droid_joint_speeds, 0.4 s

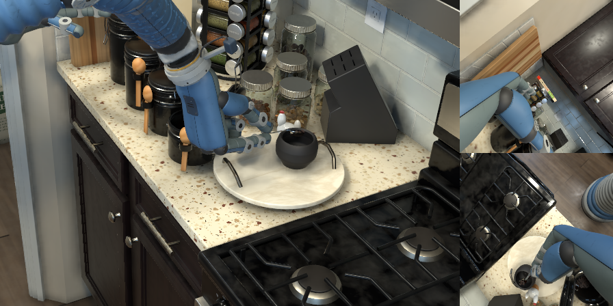R joints 115 10 38 82 92 44 56, 892 -161 1059, 89 8 -45, -41 -31 -86, 0, tips 27 63 198, 30 85 200, 11 72 101, -19 69 90. L joints 118 46 14 127 -37 82 52, 702 307 1175, 74 -68 -2, -67 -73 -9, 154, tips 26 17 196, 37 -167 199, 7 -168 200, -22 -169 194. Torso joints 380. Camera 128 -1282 1891, 44 71 -55, 87 -50 5

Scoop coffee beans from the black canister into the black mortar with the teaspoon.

[-0.09, -0.32, -0.03, -0.48, 0.17, 0.67, -1.10, 1.00, 0.000, 0.000, 0.000, 0.000, 0.000, 0.000, 0.000, 0.000, 0.000, 0.000, 0.000, 0.000, 0.00, 0.00, 0.00, 0.00, 0.00, 0.00, 0.00, 0.00, 0.000, 0.000, 0.000, 0.000, 0.000, 0.000, 0.000, 0.000, 0.000, 0.000, 0.000, 0.000, 0.000]
